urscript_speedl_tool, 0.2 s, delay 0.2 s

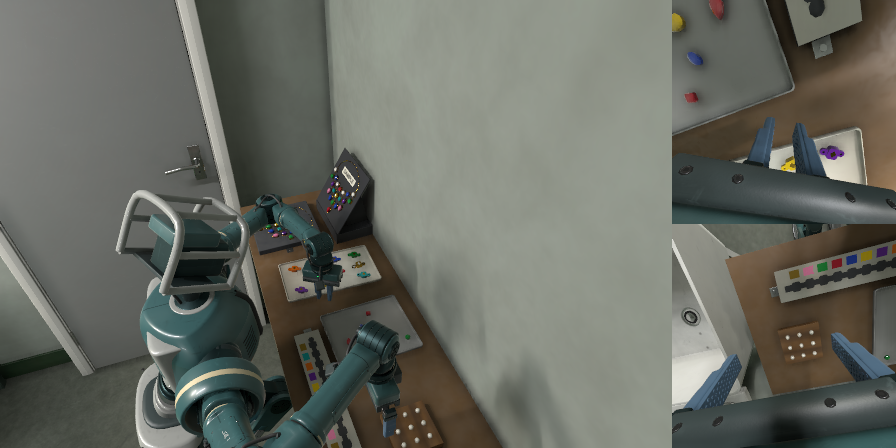R 43 888 504, 0 100 0, -31 0 95, 110. L -85 1059 963, 0 100 0, -97 0 26, 23. Base. Camera 1124, -3 63 78, 100 5 0

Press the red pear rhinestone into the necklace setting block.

speedl(in_tool([0.000, 0.000, 0.000, 0.00, 0.00, 0.00]), a=5) # right
rq_move(0) # right
speedl(in_tool([0.182, -0.141, 0.019, 0.01, 0.01, -0.42]), a=5) # left
rq_move(201) # left
set_base([0.000, 0.000, 0.00])
